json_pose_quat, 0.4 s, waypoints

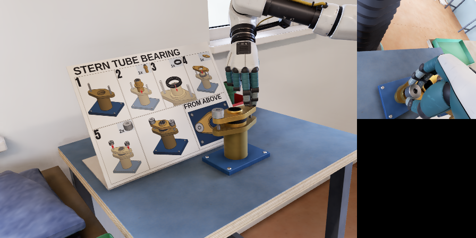R 390 -363 147, 0 0 -100, -13 99 0, 20, tips 15 27 124, 24 62 126, 7 63 125, -10 40 60, -21 39 54. Base. Camera 291 392 383, 34 -88 -34, -94 -33 -9
{"arm": {"position": [0.390, -0.363, 0.147], "rotation": [0.002, 0.064, -0.998, 0.001], "gripper": 0.020, "thumb": [0.015, 0.027, 0.124], "index": [0.024, 0.062, 0.126], "middle": [0.007, 0.063, 0.125], "ring": [-0.010, 0.040, 0.060], "little": [-0.021, 0.039, 0.054]}, "base": [0.000, 0.000, 0.000]}

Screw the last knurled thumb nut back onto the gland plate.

{"arm": {"position": [0.391, -0.364, 0.148], "rotation": [0.003, -0.058, -0.998, 0.000], "gripper": 0.005, "thumb": [0.016, 0.039, 0.121], "index": [0.023, 0.054, 0.124], "middle": [0.006, 0.057, 0.123], "ring": [-0.010, 0.041, 0.058], "little": [-0.021, 0.040, 0.052]}}
